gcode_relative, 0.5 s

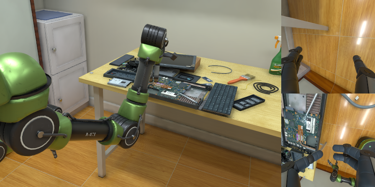R 673 -282 890, 22 7 -97, -92 -30 -23, 22, tips 0 -20 129, 12 18 130, -12 18 130. L 604 221 394, 48 0 -88, -88 0 -48, 126, tips 0 75 145, 12 -74 147, -12 -74 147. Camera -245 -687 1314, 80 41 -45, 47 -88 3

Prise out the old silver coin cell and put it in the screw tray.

T1 G91 G1 X0.0 Y-0.4 Z-1.2 A0.0 B0.0 C0.0 S22.0
T2 G91 G1 X0.7 Y-0.2 Z-24.7
